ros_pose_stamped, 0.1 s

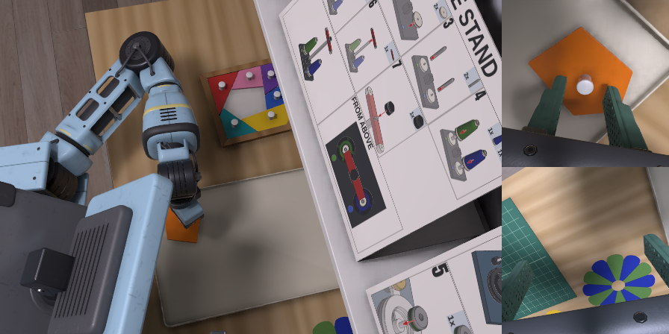R 461 -166 286, 0 0 -100, 0 100 0, 110. L 381 215 44, 0 0 -100, -60 80 0, 37. Base. Camera 453 -277 1399, 6 41 -91, 100 -1 6
right_pose: {position: {x: 0.4611, y: -0.1662, z: 0.2862}, orientation: {x: 0.000, y: 1.000, z: 0.001, w: 0.001}}
right_gripper: {position: 0.1100}
left_pose: {position: {x: 0.3805, y: 0.2154, z: 0.0444}, orientation: {x: -0.317, y: 0.949, z: 0.001, w: 0.000}}
left_gripper: {position: 0.0375}
base: {forward: 0.0000, left: 0.0000, turn_left: 0.000}

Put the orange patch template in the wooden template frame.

right_pose: {position: {x: 0.4613, y: -0.1661, z: 0.2861}, orientation: {x: 0.000, y: 1.000, z: 0.001, w: 0.001}}
left_pose: {position: {x: 0.3810, y: 0.2149, z: 0.0308}, orientation: {x: -0.317, y: 0.949, z: 0.000, w: 0.001}}
